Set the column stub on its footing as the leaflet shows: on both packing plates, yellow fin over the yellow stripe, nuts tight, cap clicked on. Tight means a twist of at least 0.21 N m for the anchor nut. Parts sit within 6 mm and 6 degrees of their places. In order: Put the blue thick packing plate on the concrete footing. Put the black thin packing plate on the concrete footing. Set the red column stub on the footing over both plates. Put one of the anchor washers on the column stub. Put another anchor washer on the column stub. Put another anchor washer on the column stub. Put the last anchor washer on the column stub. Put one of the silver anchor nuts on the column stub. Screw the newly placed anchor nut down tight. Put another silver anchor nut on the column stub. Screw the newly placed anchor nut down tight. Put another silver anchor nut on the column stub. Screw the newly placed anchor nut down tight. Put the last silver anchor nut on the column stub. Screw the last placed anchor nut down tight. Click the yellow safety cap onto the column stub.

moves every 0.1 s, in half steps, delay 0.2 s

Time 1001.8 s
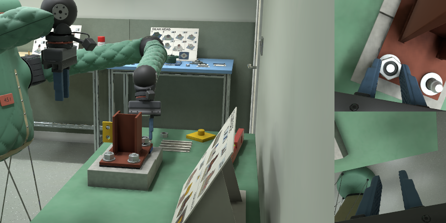C514 R434569555501600500486500401028e319561531 L482628655500593463400500499029e479565803

L499498503500538500500
L499498503500540500500
L499498503500540500500
L499498503500540500500e506522477
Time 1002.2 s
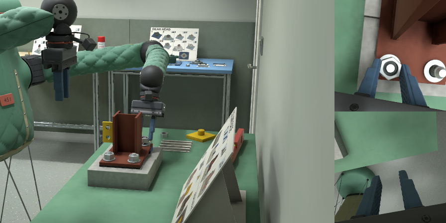C514 R434569555501600500486500401028e319561531 L482628655489593464404499529029e480571802

L497498504500540500500
L496498502499540498500
L496498502500540500500
L497498504500540500500
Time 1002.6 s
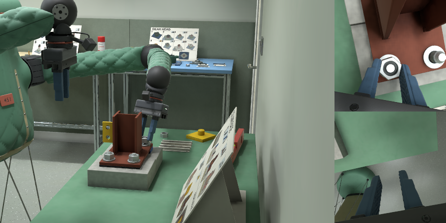C514 R434570555501600500486500401028e319561531 L482628655479593469417499556029e481574800

L496498502500540500500
L496500502500540500500
L497500504500540500500
L497500504500538500500e504510460
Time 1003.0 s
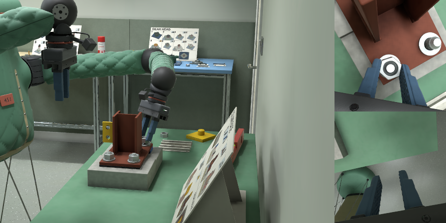C514 R434569555501600500486500401028e319561531 L482628655470593477437499578029e482578795

L497500504500540500500
L497500504500540500500
L497500504500540500500
L499498503500538500500
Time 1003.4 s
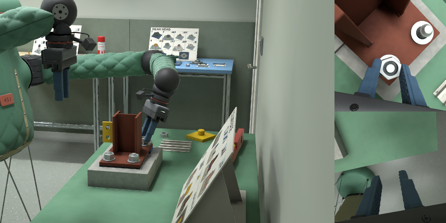C514 R434569555501600500486500401028e319561531 L482628655465593487463499593029e483579790

L499498503500524500500
hold
hold
hold
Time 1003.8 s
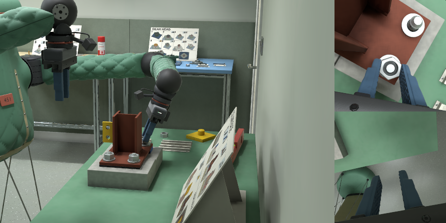C514 R434569555501600500486500401028e319561531 L481628655463593495484499599029e483581785

L499498503500500500515
L499498503500500500513
hold
hold
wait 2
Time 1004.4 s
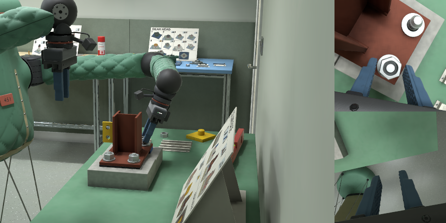C514 R434569555501600500486500401028e319561531 L482628655463593495484499599042e483581784

L497496504500490500500
L497496504499474498500
L499498503499464498500
L499498503500462500500e499498512
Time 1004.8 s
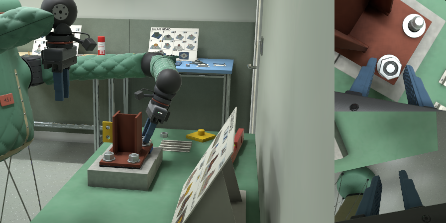C514 R434569555501600500486500401028e319561531 L481628655463593493478499598042e483581785

L498498501498460501500
L498496501498460501500
L499496503500460500500
L499496503500460500500
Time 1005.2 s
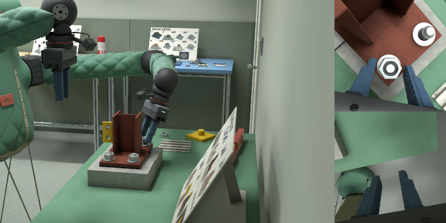C514 R434569555501600500486500401028e319561531 L482628655467593482451499587042e483579791

L499496503499460498500
L498498501499460498500e498490510
L496496502500460500500
L499498503500460500500
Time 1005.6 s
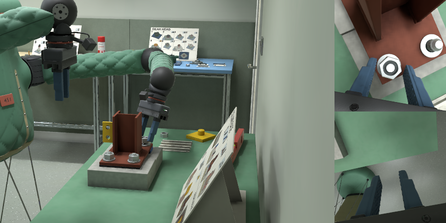C514 R434569555501600500486500401028e319561531 L482628655474593474428499569042e482578796

L499498503497460499500
L499496503497460499500
L499496503500462500500e498484496
L499498503500460500500
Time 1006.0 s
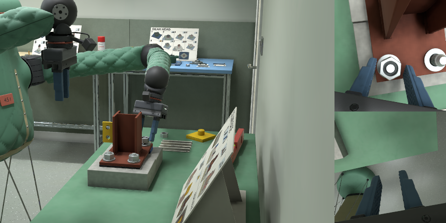C514 R434569555501600500486500401028e319561531 L482628655483593467410500544042e481574800

L498496501500460500500
L499498503500460500500
L499496503500460500500
L499496503499462498500
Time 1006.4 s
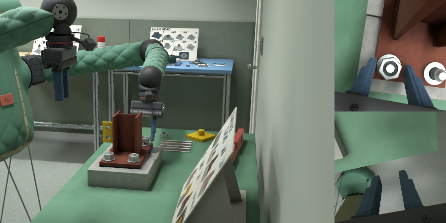C514 R434569555501600500486500401028e319561531 L482629655494593463401499516042e480569802

L499496503499460498500e498480487
L499496503500460500500
L499496503500460500500
L499498503500462500500
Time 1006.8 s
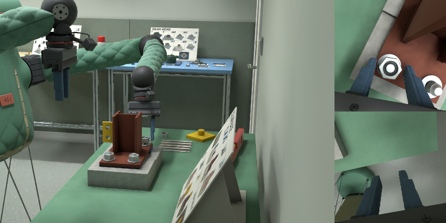C514 R434569555501600500486500401028e319561531 L483628656506593463402500482042e479563802

L499496503500460500500e499480476
L499496503500460500500
L496496502499460498500
L499496503499460498500
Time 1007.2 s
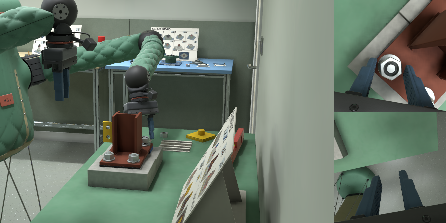C514 R434569555501600500486500401028e319561531 L483628656515593466410500457042e478559800

L499496503500470500500
hold
hold
L499498503500500500500
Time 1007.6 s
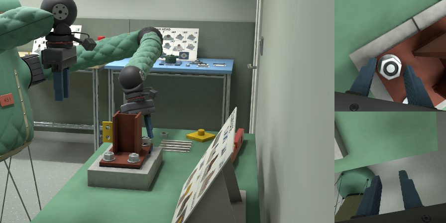C514 R434569555501600500486500401028e319561531 L483628656524593471423500437042e478556797

hold
L496498502500500500496
hold
L496498502500500500496
L499498503500500500495
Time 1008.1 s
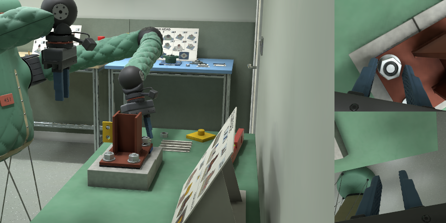C514 R434569555501600500486500401028e319561531 L482628656523593471423500436038e478555796

L499498503500500500496
L499496503500500500496
L497496504499500498496
L497496504499500498496
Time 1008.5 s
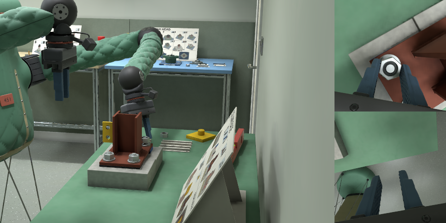C514 R434569555501600500486500401028e319561531 L483628656523593471423500436030e478555796

L497496504500500500500
hold
hold
L496496502500516500500
L496496502500534500500
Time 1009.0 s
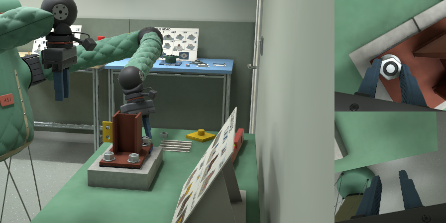C514 R434569555501600500486500401028e319561531 L483628656524593471423500436029e478555796

L496496502500540500500e505522504
L496496502500540500500
L496496502500540500500
L496496502500540500500
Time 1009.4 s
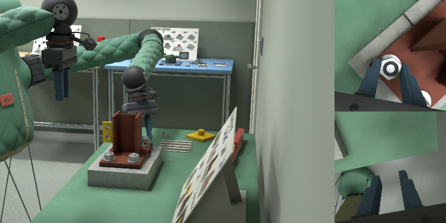C514 R434569555501600500486500401028e319561531 L483628656517593466410500456029e478558799

L497496504500540500500
L499496503500540500500
L496496502500540500500e505522493
L496496502500540500500
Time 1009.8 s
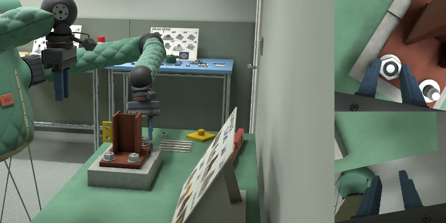C514 R434569555501600500486500401028e319561531 L482628655506593463401500484029e479563802

L496496502500540500500
L496496502500540500500
L497496504500540500500
L497496504500540500500
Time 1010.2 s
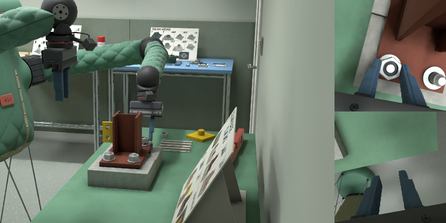C514 R434570555501600500486500401028e319561531 L482628655494593463401500514029e479567802

L497496504500540500500
L497496504500540500500
L496496502500540500500
L496496502500540500500
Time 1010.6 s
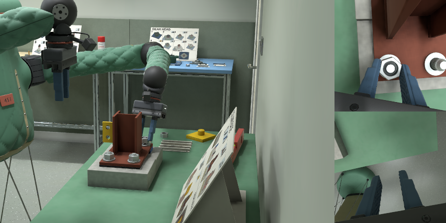C514 R434569555501600500486500401028e319561531 L482628655484593467410499543029e480572801

L496496502500540500500e506518468
L496496502500540500500
L496496502498540501500
L496496502498538501500
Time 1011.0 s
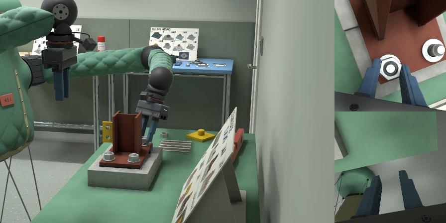C514 R434569555501600500486500401028e319561531 L482629655474593473426499568029e481575797

L496498502500540500500
L496498502500540500500
L496498502500540500500
L496498502500540500500
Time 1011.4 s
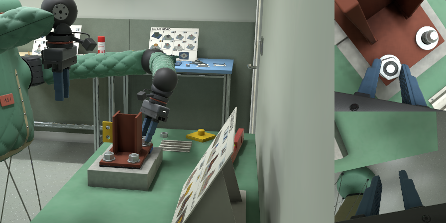C514 R434569555501600500486500401028e319561531 L482629655468593482449499586029e482578793

L496498502498540501500e502508461
L496496502498536501500
L496496502500522500500
L496496502500508500500
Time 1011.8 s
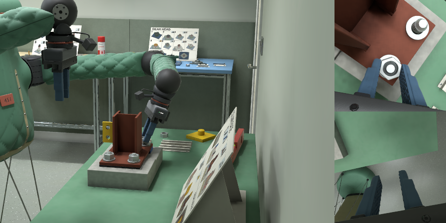C514 R434569555501600500486500401028e319561531 L481629655463593492477499597029e483579787

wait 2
L497496504
hold
L497496504500500500500
hold
